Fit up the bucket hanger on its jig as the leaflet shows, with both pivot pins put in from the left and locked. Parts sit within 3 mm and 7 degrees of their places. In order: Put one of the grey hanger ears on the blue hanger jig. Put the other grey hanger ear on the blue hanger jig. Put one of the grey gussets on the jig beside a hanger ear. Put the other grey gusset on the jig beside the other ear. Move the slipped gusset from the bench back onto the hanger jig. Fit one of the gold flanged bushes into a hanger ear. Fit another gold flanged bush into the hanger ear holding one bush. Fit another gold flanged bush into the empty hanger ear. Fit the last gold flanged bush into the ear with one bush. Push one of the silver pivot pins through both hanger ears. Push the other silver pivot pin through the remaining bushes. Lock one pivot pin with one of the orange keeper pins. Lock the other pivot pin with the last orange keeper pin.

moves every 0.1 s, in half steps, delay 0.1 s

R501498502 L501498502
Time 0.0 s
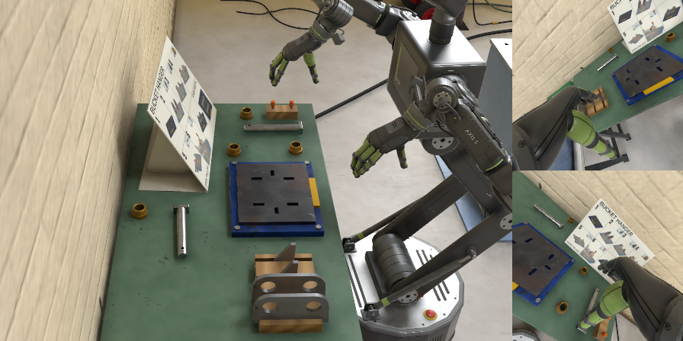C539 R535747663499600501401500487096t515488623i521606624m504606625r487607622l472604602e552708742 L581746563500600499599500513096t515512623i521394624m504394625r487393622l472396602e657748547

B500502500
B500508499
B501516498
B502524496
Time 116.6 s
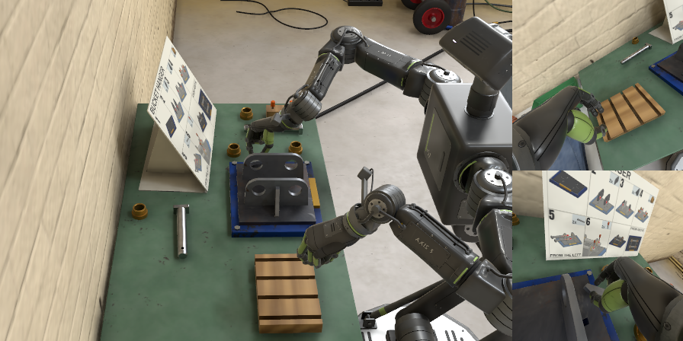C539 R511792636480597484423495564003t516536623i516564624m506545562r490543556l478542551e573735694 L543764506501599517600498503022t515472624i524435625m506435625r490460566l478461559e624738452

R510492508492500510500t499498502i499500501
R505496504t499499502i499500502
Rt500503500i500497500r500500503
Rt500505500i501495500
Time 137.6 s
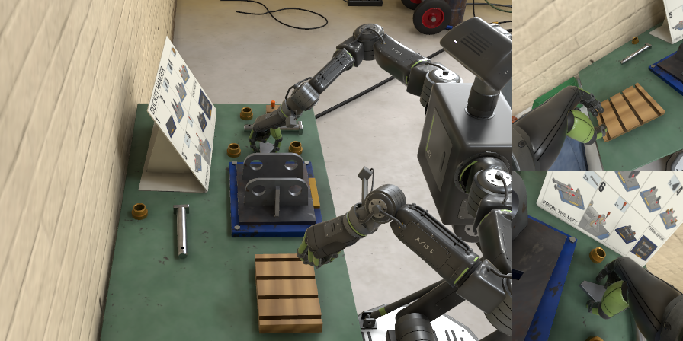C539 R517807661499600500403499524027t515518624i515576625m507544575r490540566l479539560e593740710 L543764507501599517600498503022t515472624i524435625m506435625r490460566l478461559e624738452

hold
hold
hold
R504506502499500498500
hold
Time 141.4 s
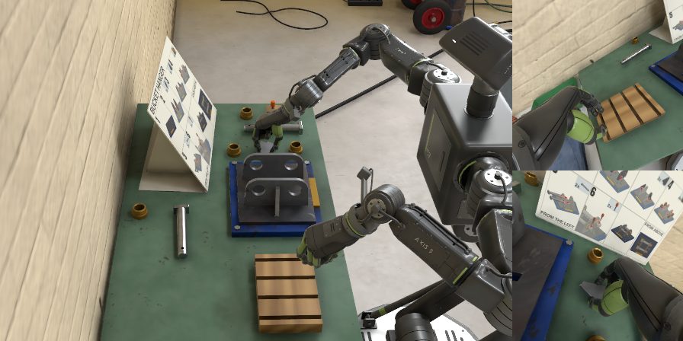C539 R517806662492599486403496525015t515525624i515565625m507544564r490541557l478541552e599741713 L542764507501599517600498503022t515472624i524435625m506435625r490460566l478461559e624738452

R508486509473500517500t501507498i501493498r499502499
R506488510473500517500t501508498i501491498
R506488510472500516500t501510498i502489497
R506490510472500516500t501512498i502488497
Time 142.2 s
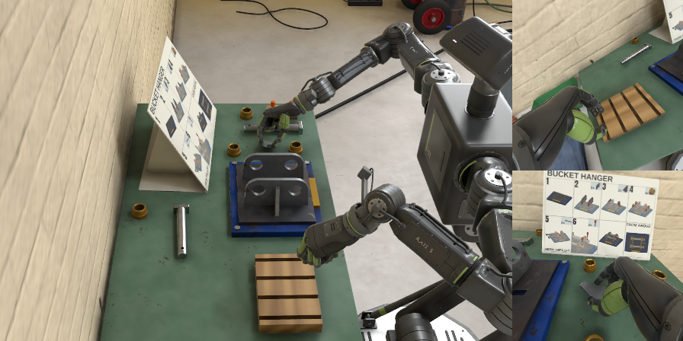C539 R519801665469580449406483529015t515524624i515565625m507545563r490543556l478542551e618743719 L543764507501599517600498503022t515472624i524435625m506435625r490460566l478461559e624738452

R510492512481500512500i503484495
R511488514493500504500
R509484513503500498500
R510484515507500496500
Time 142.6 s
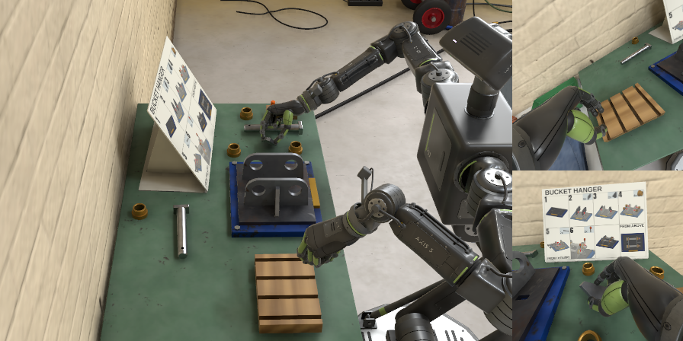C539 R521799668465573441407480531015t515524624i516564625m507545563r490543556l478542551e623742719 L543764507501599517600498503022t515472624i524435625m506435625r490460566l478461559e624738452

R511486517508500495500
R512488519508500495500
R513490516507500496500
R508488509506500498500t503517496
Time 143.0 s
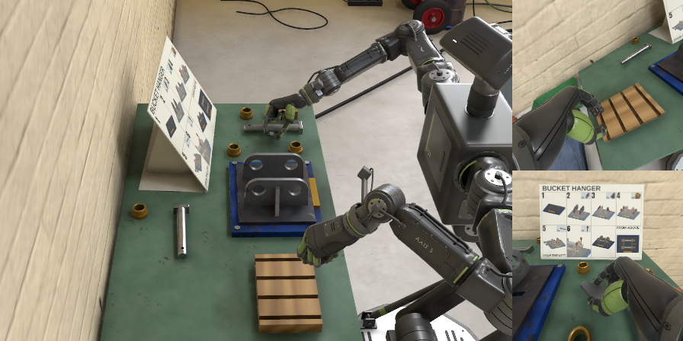C539 R523797672468577445406482530015t515525624i516564625m507545563r490543556l478542551e626741720 L543764507501599517600498503022t515472624i524435625m506435625r490460566l478461559e624738452

R505490504
R503492501502500499500
hold
hold
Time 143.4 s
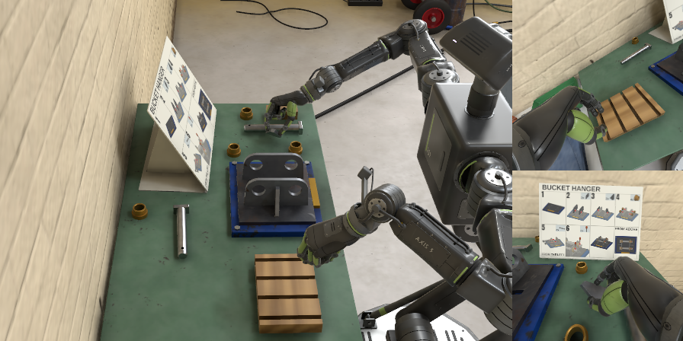C539 R524796673469579447406482530015t516525624i516564625m507545563r490543556l478542551e628741720 L543764507501599517600498503022t515472624i524435625m506435625r490460566l478461559e624738452

hold
hold
hold
hold
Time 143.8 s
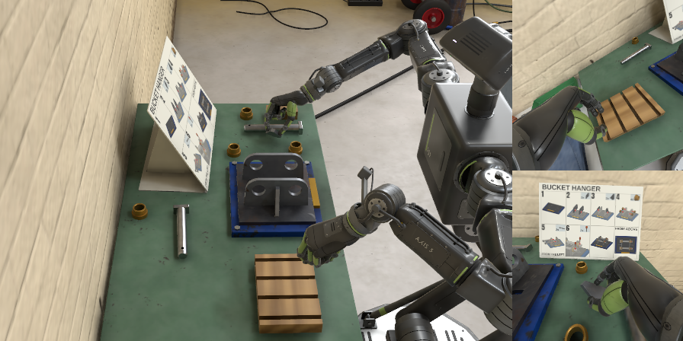C539 R524796673469579447406483530015t516525624i516564625m507545563r490543556l478542551e628741720 L543764507501599517600498503022t515472624i524435625m506435625r490460566l478461559e624738452

R499498498
hold
hold
R502498499
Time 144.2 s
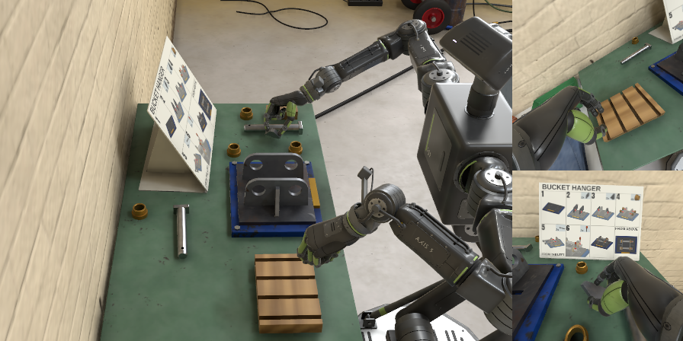C539 R523796673469579447406483530015t516525624i516564625m507545563r490543556l478542551e628741720 L543764507501599517600498503022t515472624i524435625m506435625r490460566l478461559e624738452

hold
hold
R501496497506500498500
R501496497512502497500
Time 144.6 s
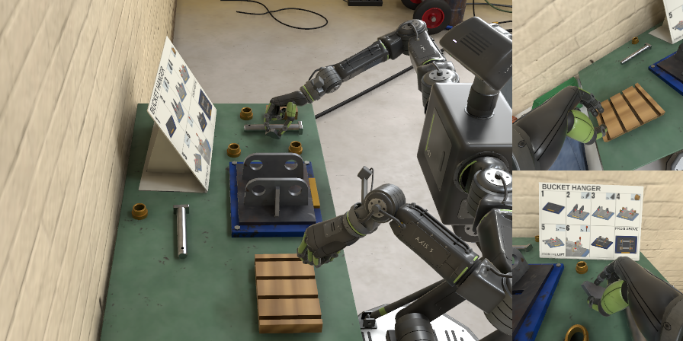C539 R524796673469579448406483530014t516525624i516564625m507545563r490543556l478542551e628741720 L543764507501599517600498503022t515472624i524435625m506435625r490460566l478461559e624738452

R500494496520504494500
R500494496525506491500
R500494493528506492500t502517495i502485495
R500496493528504492500
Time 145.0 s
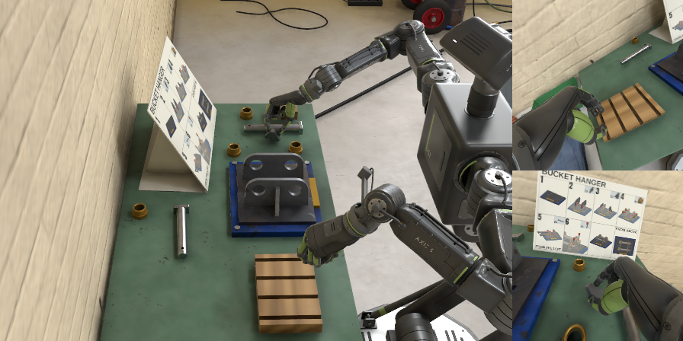C539 R523796672472588462406483530010t516528624i516561624m507545563r490543556l478542551e626741720 L543764507501599517600498503022t515472624i524435625m506435625r490460566l478461559e624738452

R500498496528504492500t500510497i501491497
R498498494528504492500t499505499
R500498496523504492500t497495503i498507504m499498512r500498510l501497509
R501498497514504496500t498496503
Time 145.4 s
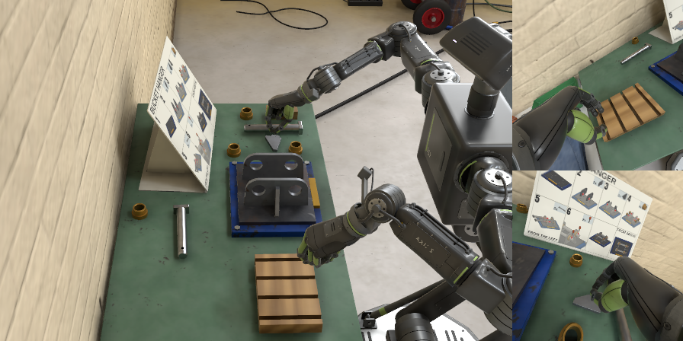C539 R523796672476595482406482529000t517539621i517551622m507545563r490542556l478542551e619742719 L543764507501599517600498503022t515472624i524435625m506435625r490460566l478461559e624738452

Rt499498503i499504503
R502500499500500500500t500502501i500498501
Rt500505500i501496500
Rt500506500i501495500
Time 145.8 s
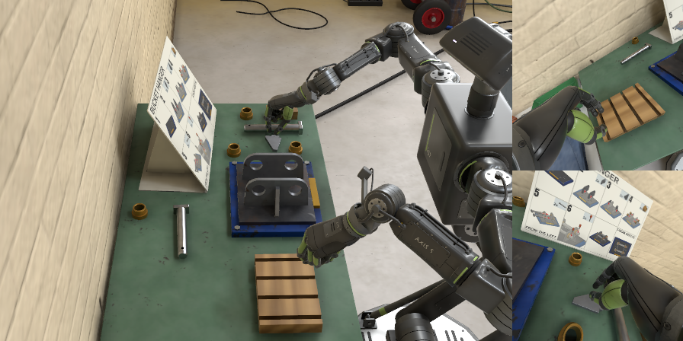C539 R523796672477596486406482530000t515537624i516556626m506543574r490541566l479539560e617742719 L543764507501599517600498503022t515472624i524435625m506435625r490460566l478461559e624738452

R500494500i501496500
R502478499t500502499i500497499
R502458499t501510496i502489496m500500498r500500498l500501498
R501438502m500500497r500500497l501500497
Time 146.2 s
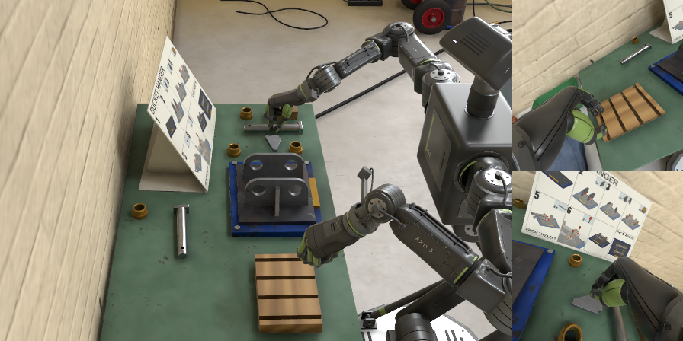C539 R523793672477596486406482530000t515540624i517552626m506543575r490541566l479539560e617742719 L543764507501599517600498503022t515472624i524435625m506435625r490460566l478461559e624738452

R501424502t500505499i500495499m500500497l501500497
R502420499m500500497r500500497l501500497
R501422497m500500497r500500497
R499432498m500500497r500501498l500501499
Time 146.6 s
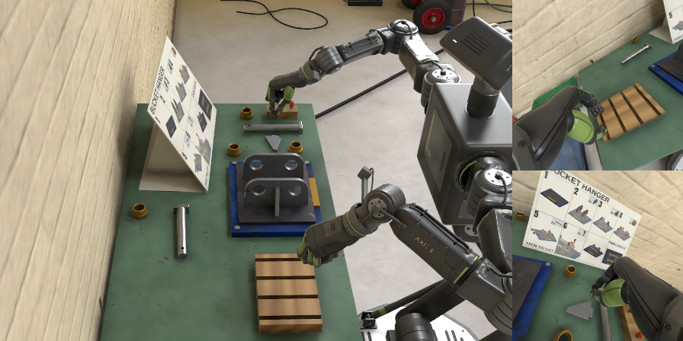C539 R523777672477596486406482530000t515541625i516552626m506543571r490541562l479539556e618740719 L543764507501599517600498503022t515472624i524435625m506435625r490460566l478461559e624738452

R500448500l500501499
R503472501
Rt501504498i501496498
R500498500
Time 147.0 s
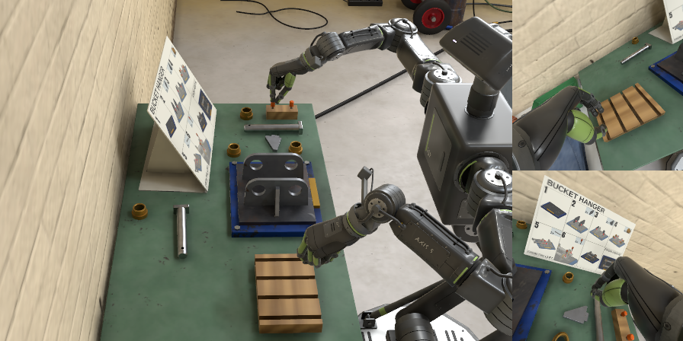C539 R523768672477596486406482530000t515541625i517552626m506543568r490541561l479540555e617739719 L543764507501599517600498503022t515472624i524435625m506435625r490460566l478461559e624738452

R500498500i501496499
hold
B499495501
B497487502
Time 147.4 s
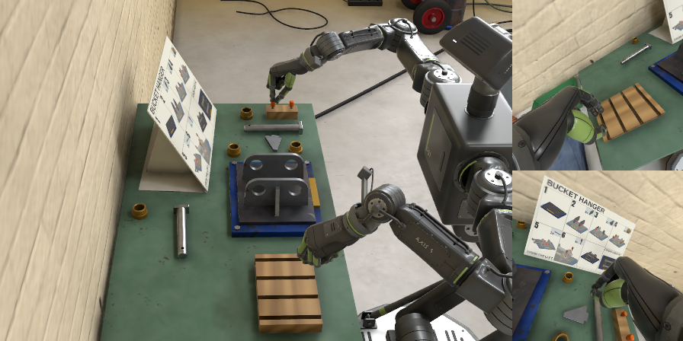C539 R523768672477596486406482530000t515541624i517552626m506543568r490541561l479540555e617739719 L543764507501599517600498503022t515472624i524435625m506435625r490460566l478461559e624738452

B496477504
B494468506
B492460508
B491453509
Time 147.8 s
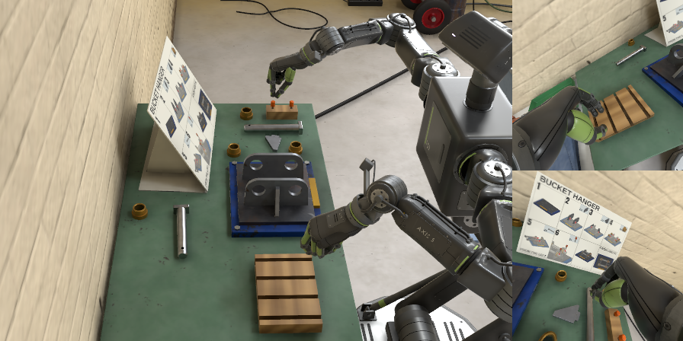C539 R524768681478596486406482528000t515540624i517551626m506543568r490541561l479540555e617739727 L545764516501599517600498505022t515472624i524435625m506435625r490460566l478461559e627738461

Rt500504499i500497499 B491447509
Ri501497499 B490442510
B489439511
B488438512
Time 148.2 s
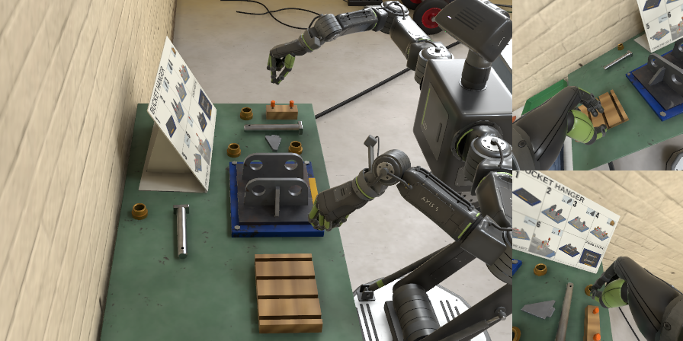C539 R524768702478596485405482525000t515539624i517550625m506543568r490541561l479540555e616739750 L551764538501599517600498508022t515472624i524435625m506435625r490460566l478461559e634738484

Rt500504499i500500499m500500501r500500501l500500501 B488436512
Rt500503499m500500502 B488437512
Ri500501500r500499502l500499502 B489439511
Rm500500502r500499502 B490443510
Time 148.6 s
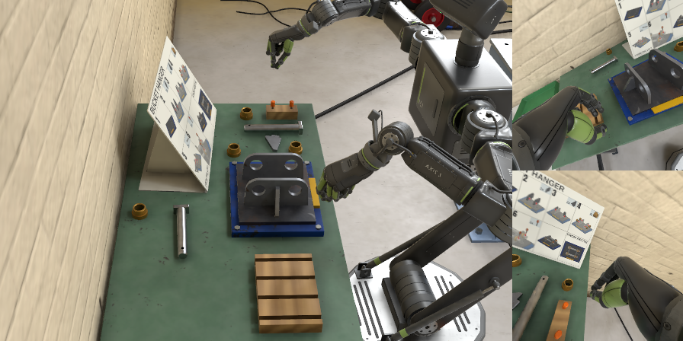C539 R524768726478596484404482522000t514539625i518550625m506543570r490541562l478540556e614739776 L557764563500599517599498512022t515472624i524435625m506435625r490460566l478461559e641738512

Rm500500502l501500502 B491448509
Rr500500501 B491454509
Rr500500501 B493462507
B494470506
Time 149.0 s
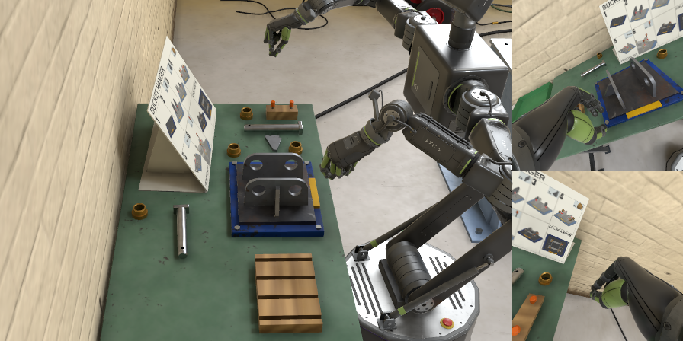C539 R523768745479596483403482519000t514539625i518550625m506543572r490540564l479540558e611739799 L560764583499599516599498514022t515472624i524435625m506435625r490460566l478461559e647738535

B496479504
B497487502
hold
hold
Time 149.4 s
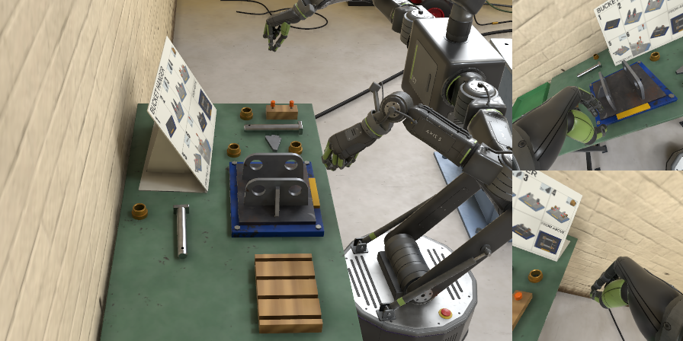C539 R523768752479596483403482518000t514539625i518550625m506543572r490540564l479540558e610739809 L562764590499599517599498515022t515472624i524435625m506435625r490460566l478461559e649738545

hold
hold
Ri500502500
hold
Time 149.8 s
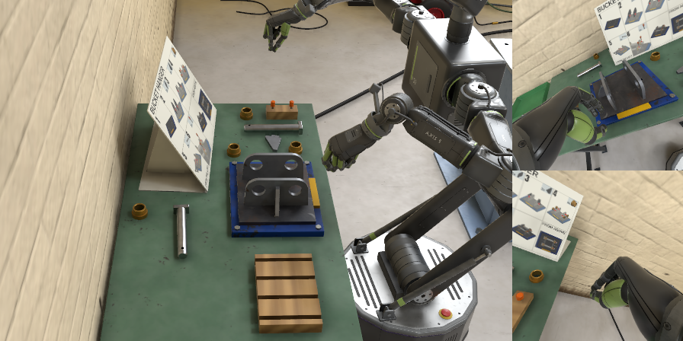C539 R523768751479596483403482518000t514539625i518550625m506543572r490540564l479540558e610739809 L562764589499599517599498515022t515472624i524435625m506435625r490460566l478461559e649738545

hold
hold
hold
hold
Li500499500
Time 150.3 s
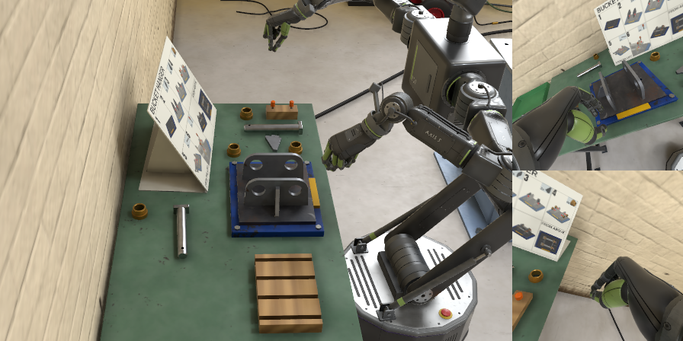C539 R523768751479596483403482518000t514539624i518550625m506543572r490540564l479540558e610739809 L562764590499599517599498515022t515472624i524435625m506435625r490460566l478461559e649738545

Rt500503498 Lt500506502i499492502m499505497
Lt500519503i497478503m499517482
Rt500504498i500501500 Lt500531500i496470500m499522464
Rt500505498i500500499m500500499r500500499l500500499 Lt500533497i493470496m500514458
Rm500500498r500501498l500500498 Lt501523496m500505473
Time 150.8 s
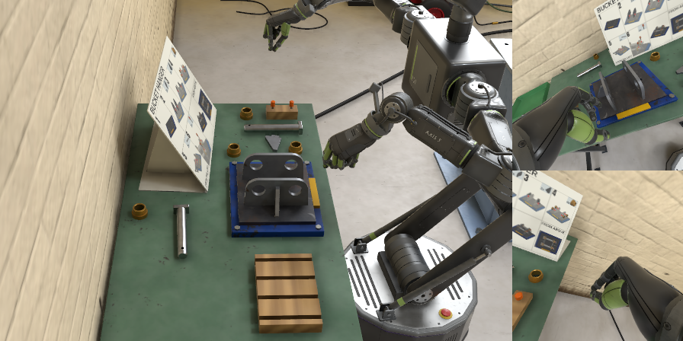C539 R523768751479596483403482518000t514538624i518550625m506543572r490540564l479540558e610739809 L562764590499599517599498515041t515490627i521414628m505452606r490460566l478461559e649738545

Li496491497m501500486
Rm500500498r500501498l500500498
Lt500501500m501499496
Rr500500499
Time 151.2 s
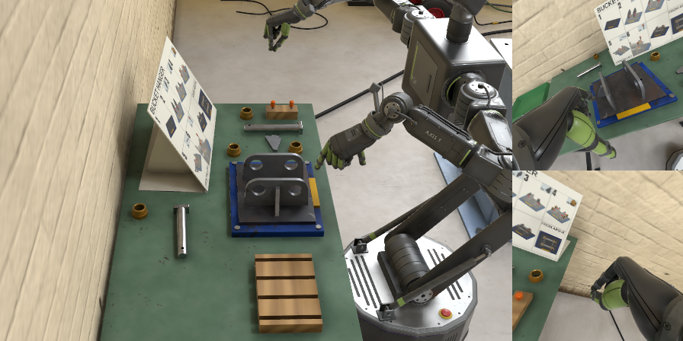C539 R523768751479596483403482518000t514538623i518549625m506543570r490541562l479540556e610739809 L562764590499599517599498515071t515512623i516395624m506457576r490460566l478461559e649738545

Ri500501500 Lm500500499
hold
R501500497t500504499 L501498502t500495502i500507502
R502508477502498499500t500498500i500508502r500500501l500500501 L495496510502494496500t500488502i500518502
R502516451502496496500t500484501i498522503m500500503r500500502l500500502 L487492520505486490500t500488501
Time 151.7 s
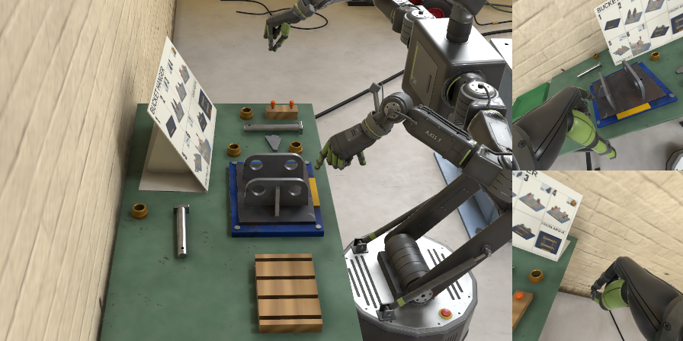C539 R523768751479596483403482518000t514538623i518549625m506543569r490541561l478540555e610739809 L562764590499599517599498515070t515511623i515396624m506457574r490460566l478461559e649738545

R500526426506494494500t500475500i498531501m500500505l501499503 L478488528507480486500t500489500i500512500
R501534409507492493500t500478500i498527501r500500502l501499503 L473488536510476482500i500510500
R501538402507492493500i498517498r500500502 L473488539510474482500i500511500
R501536402507492493500t500496500i499504498r500500502l500500502 L474488541510474482500t500497498i500511500
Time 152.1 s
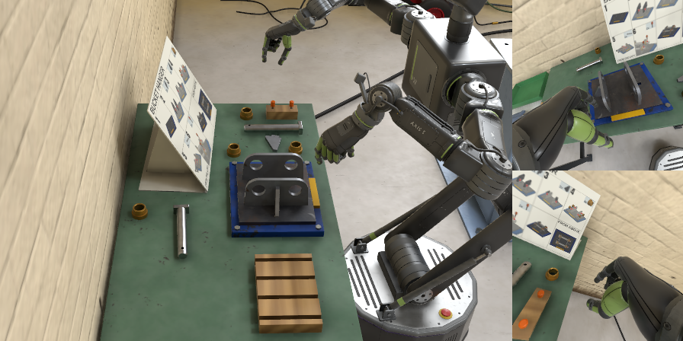C539 R523774736484598486402485513027t514517624i516576628m506543573r490541563l479539558e597740803 L558762596507597523595487529045t515496626i515415626m506457574r490460566l478461559e636737547

R503536401506492494500t501500500e417506442 L474490541510474482500t500490500i500512500
R505536401506492494500i500498499r500499501 L476492540510474482500t500488500i500505500
R504534402507492493500i500499499r500499501 L476492540511474481500t500489500i500505500
R504536402507492493500t500501500i500499500 L476494540511474481500t500490500
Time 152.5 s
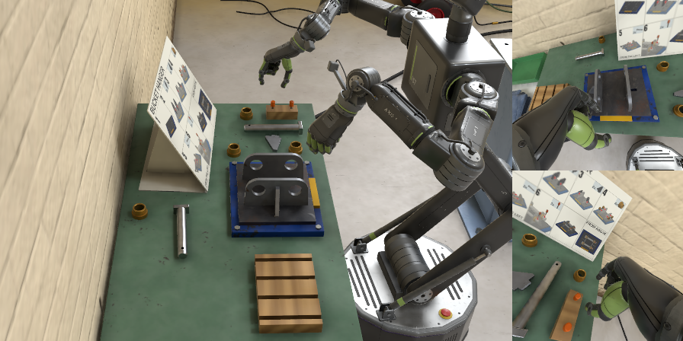C539 R523782715489599490401490507033t515514624i515580626m506543574r490541565l479539560e579742790 L552760605514594532584471545030t515488625i516429626m506457574r490460566l478461559e620735552

R504536402506492494500i500499500 L476496540510474482500t500490500
R504536402506490494500e444514410 L477498541510474482500t500497500i500506499
R504536402507490493500t500501501i500499500e450512408 L477498541510474482500t499498500i499501500
R505532404506492494500e458512406 L476498540510474482500t500496499i500505499
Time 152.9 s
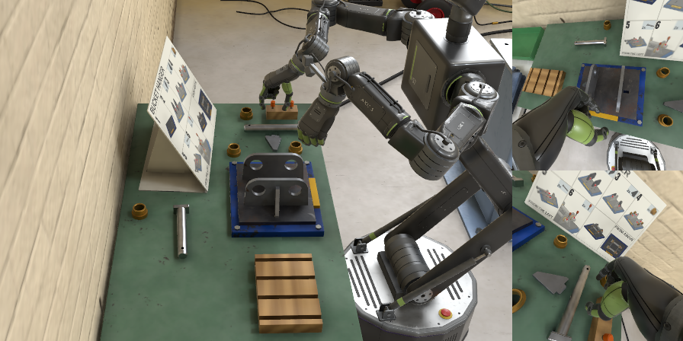C539 R524791693495600495400495500032t515514624i515579626m506543574r490540566l479539560e565746771 L546760614520588543569456558018t515477625i516432626m506457574r490460566l478461559e608733559

R505530419506494494500t500501500e469514415 L476500540510474482500t500497500i500498500
R504520436505494497500e479510435 L477498541511474481500e461490535
R503512465e492508465 L477500541511474481500e464484537
Re497500488 L477500541510474482500e471482533
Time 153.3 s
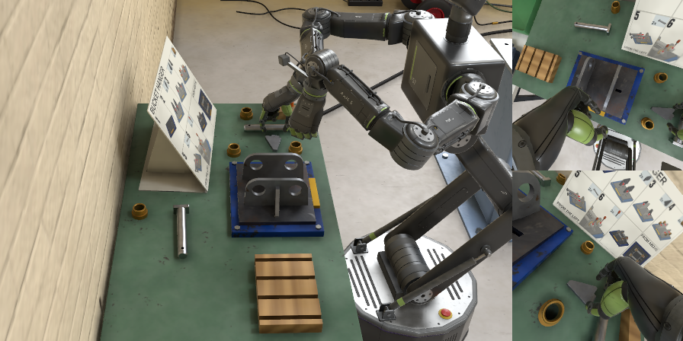C539 R524798675500600500400500494030t515516624i515578626m506543574r490540566l479539560e558748753 L540760623523581555548442565015t515475624i516433625m506457574r490460566l478461559e598731567

L478504543510474482500e467486538
L478506543510474482500
R501498502 L477512541511474484500
L476518540511474484500
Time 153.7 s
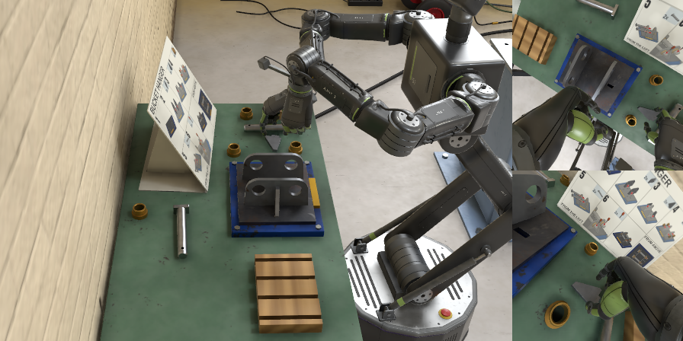C539 R524798674500600500400500494030t515516624i515578626m506543574r490540566l479539560e557748752 L535760633522573565526431568016t515475625i516432625m506457574r490460566l478461559e591729575

L476526540511474481500
L478532540511474481500
L478538540510472482500
L479546542510472482500
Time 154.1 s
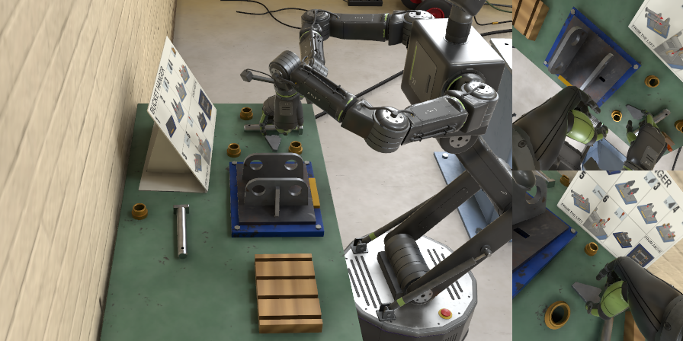C539 R524798674500600500400500494030t515516624i515578626m506543574r490540566l479539560e557748752 L529766642518564575502424565016t515475625i516432625m506457574r490460566l478461559e585733582

L479554542510474482500
L480556539511474484500
L483550532509478485500
L486538526507482488500
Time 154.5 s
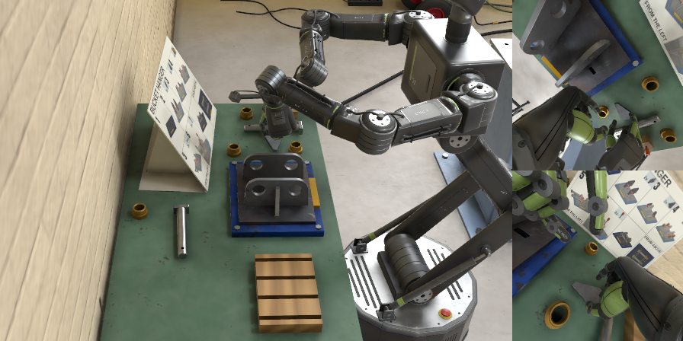C539 R524798674500600500400500494030t515516624i515578626m506543574r490540566l479539560e557748752 L524777651510556582478420557016t515475625i516432625m506457574r490460566l478461559e580740590

L494520516503490493500
hold
hold
hold
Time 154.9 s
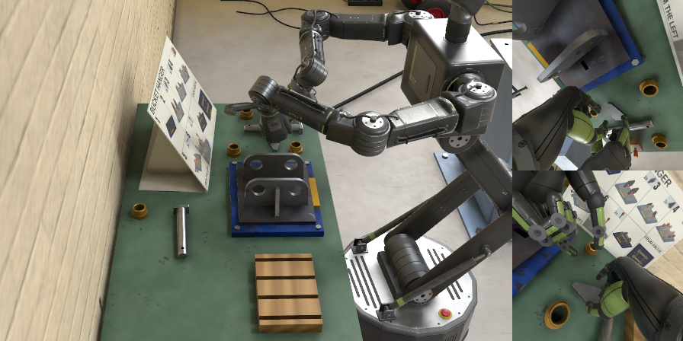C539 R524798674500600500400500494030t515516624i515578626m506543574r490540566l479539560e557748752 L521783655507553585469420552016t515475625i516432625m506457574r490460566l478461559e579743593

hold
R501508502
R501520502
R500528504
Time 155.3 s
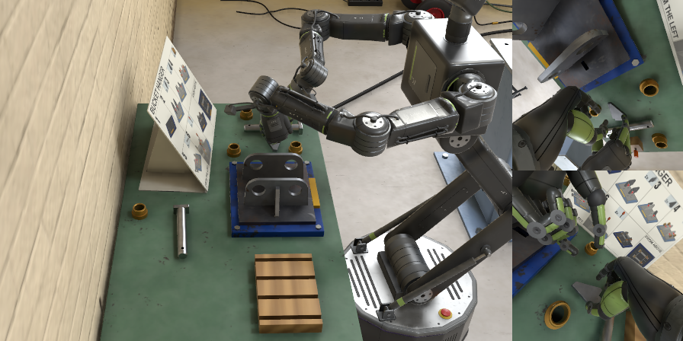C539 R524800674500600500400500494030t515516624i515578626m506543574r490540566l479539560e557749752 L521783655507553585469420552016t515475625i516432625m506457574r490460566l478461559e579743593

R499528503
R501522502
R503516501
R503506501
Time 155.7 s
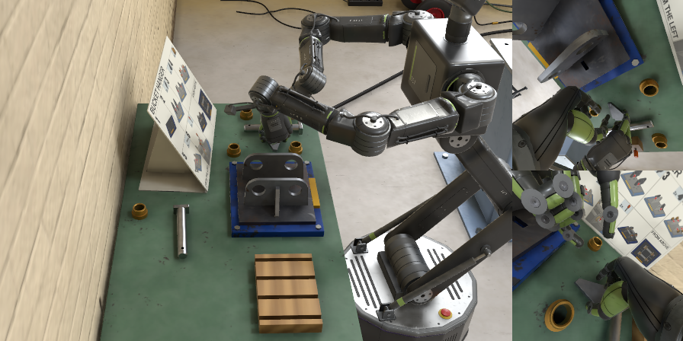C539 R524806674500600500400500494030t515516624i515578626m506543574r490540566l479539560e558752752 L521783655507553585469420552016t515475625i516432625m506457574r490460566l478461559e579743593

hold
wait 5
R503498501
R503502501
R503504501
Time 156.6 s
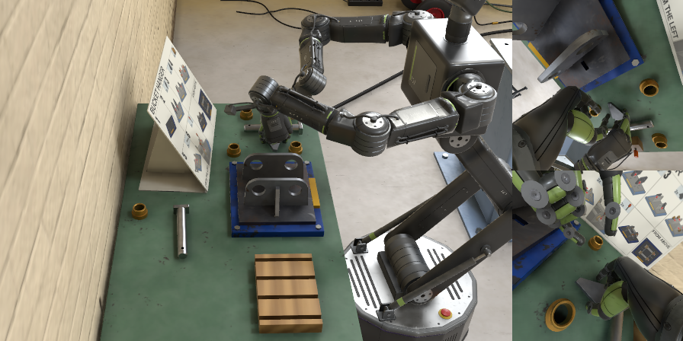C539 R524806674500600500400500494030t515516624i515578626m506543574r490540566l479539560e558753752 L521783655507553585469420552016t515475625i516432625m506457574r490460566l478461559e579743593

R503506501
R503508501
hold
hold
R503506501
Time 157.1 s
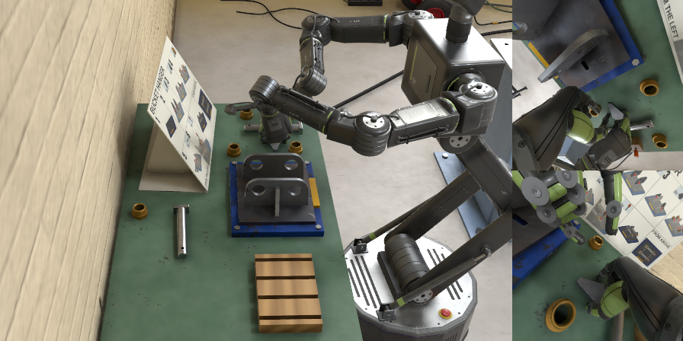C539 R524807674499600500400499494030t515515624i515578625m506543574r490540566l479539560e558753752 L521782655507553585469420552016t515475625i516432625m506457574r490460566l478461559e579743593

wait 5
Rt500501501
hold
hold
Rt500505500i500495500
hold
Rt500506500
Rt500506500i500494500
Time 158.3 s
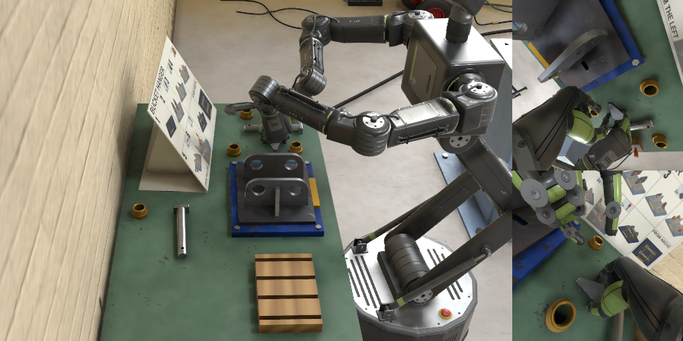C539 R524807674500600500400500494028t515517625i515576626m506543574r490540566l479539560e558753752 L521782655507553585469420552016t515475625i516432625m506457574r490460566l478461559e579743593

R504506502i500494500
Rt500507499i500494500
Rt500507499i500493499
Rt500502499i500493499
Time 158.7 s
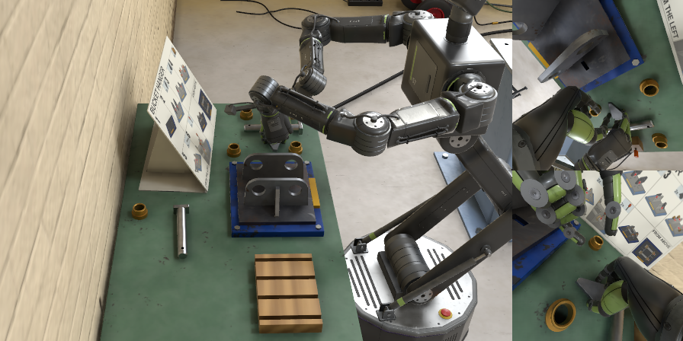C539 R524806674500600500400500494022t515521625i515572626m506543574r490540566l479539560e558753752 L521782655507553585469420552016t515475625i516432625m506457574r490460566l478461559e579743593

Rt501505499i501494499
Rt501511498i502488498m500500498r500500498l500501498
Rt501518496i502482496m500500497r500500497l501500497
Rt501518496i502481495m500500497l501500497
Rm500500497r500500497l501500497
Rm500500497r500500497
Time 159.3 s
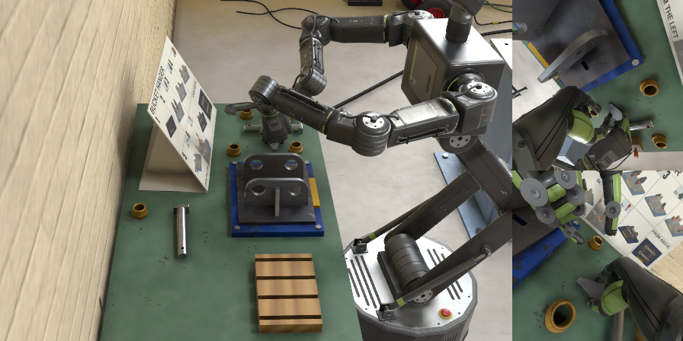C539 R524807674499600500400499494018t515523624i515570626m506543571r490540563l479539557e558753752 L521782655507553585469420552016t515475625i516432625m506457574r490460566l478461559e579743593

Rm500500497r500500497l500500498
Rm500500497r500500497l500500498
hold
Rm500500497r500501497l500501498
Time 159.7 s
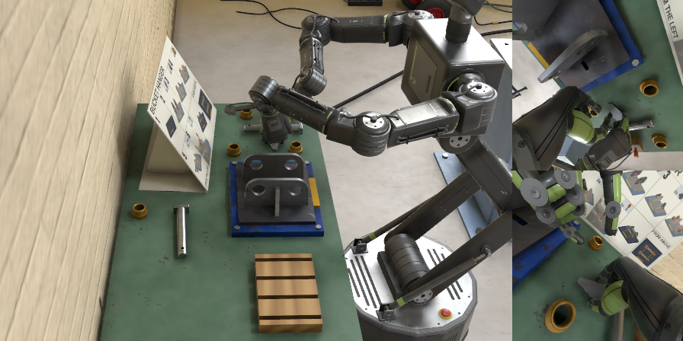C539 R524807674499600500400499494018t515523624i515570625m506543567r490540559l479539554e558753752 L521782655507553585469420552016t515475625i516432625m506457574r490460566l478461559e579743593

hold
hold
Rm500501498r499501499l500501499
hold
hold
Rm500501500r500501499l500501499
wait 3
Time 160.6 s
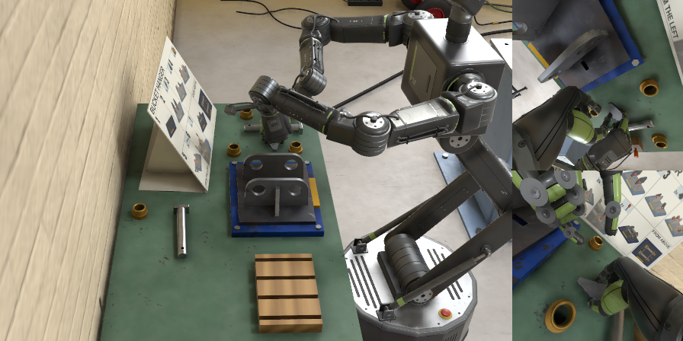C539 R524807674499600500400499494019t515523624i515570625m506545563r490542556l478542551e558753752 L521782655507553585469420552016t515475625i516432625m506457574r490460566l478461559e579743593

R504504502501500497500
R504502502
R504500502
hold
R504500502497498499500
R504498502496494500500
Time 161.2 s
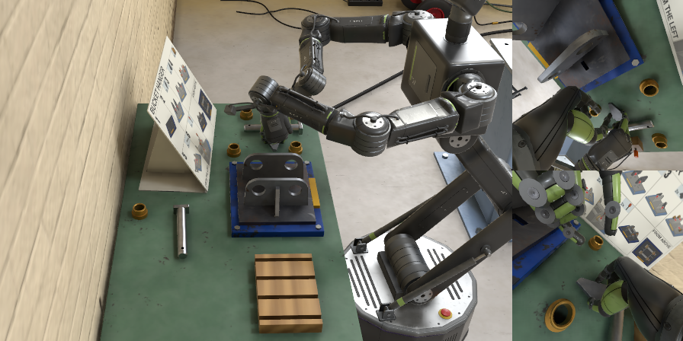C539 R524807674500600500400500494019t515523624i515570625m506545563r490542556l478542551e558753752 L521783655507553585469420552016t515475625i516432625m506457574r490460566l478461559e579743593

R501498502494492502500
R498496501491490501500t501515496i503484496r500501500
R498494501489486502500t500510498i502490498m500500499
R497492502487482501500t500508498i501491498
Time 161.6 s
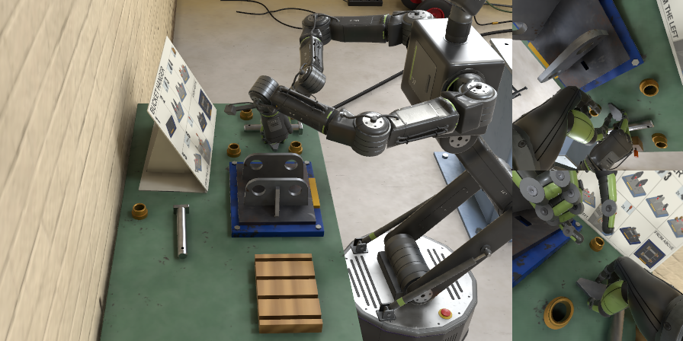C539 R524807675500600495401499488019t515523624i515570625m506545563r490542556l478542551e559754756 L521782655507553585469420552016t515475625i516432625m506457574r490460566l478461559e579743593

R497490502485482503500m501500500
R496490505482480502500t501510498m500500501
R496492505481478500500t501509498
R495494503481478500500t501511498i502490498
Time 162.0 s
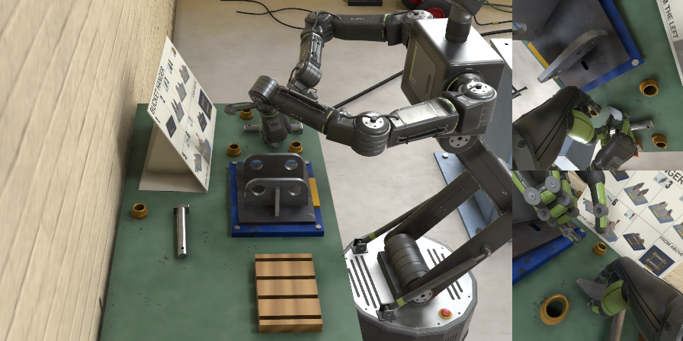C539 R523805675500599484403496474020t514522624i515570625m507545563r490543556l478542551e562755764 L521782655507553585469420552016t515475625i516432625m506457574r490460566l478461559e579743593

R495492503480476499500t501513498i502488498
R493490504479474497500t501515497i502486497e516492532
R492492505479476497500t501516496i502484496m500500499
R492492505479476497500t501517496i502483495
